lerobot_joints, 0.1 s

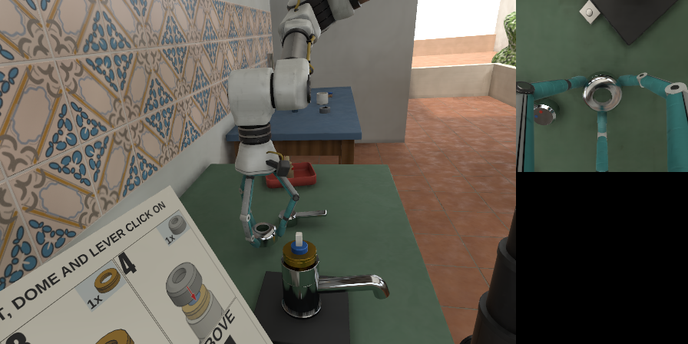R joints 72 38 -104 104 69 -70 76, 527 -140 45, 0 0 -100, 100 -9 0, 53, tips 0 -32 199, 29 17 199, -29 17 199. Torso joints 489. Base. Camera 596 433 426, -11 -92 -39, -98 15 -8
{"j1.pos": 71.9, "j2.pos": 38.5, "j3.pos": -103.8, "j4.pos": 103.6, "j5.pos": 68.8, "j6.pos": -69.7, "j7.pos": 75.8, "grip.pos": 30, "thumb_x.pos": 0.0, "thumb_y.pos": -32.2, "thumb_z.pos": 198.7, "index_x.pos": 28.6, "index_y.pos": 16.7, "index_z.pos": 199.0, "middle_x.pos": -29.2, "middle_y.pos": 17.2, "middle_z.pos": 199.1, "t1.pos": 488.8, "forward.pos": 0.0, "left.pos": 0.0, "turn_left.pos": 0.0}

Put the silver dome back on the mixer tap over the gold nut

{"j1.pos": 73.6, "j2.pos": 39.1, "j3.pos": -103.1, "j4.pos": 105.8, "j5.pos": 69.8, "j6.pos": -71.7, "j7.pos": 75.6, "grip.pos": 22, "thumb_x.pos": 0.0, "thumb_y.pos": -17.8, "thumb_z.pos": 195.3, "index_x.pos": 9.3, "index_y.pos": 4.9, "index_z.pos": 193.4, "middle_x.pos": -9.1, "middle_y.pos": 5.3, "middle_z.pos": 193.4, "t1.pos": 488.8, "forward.pos": 0.0, "left.pos": 0.0, "turn_left.pos": 0.0}
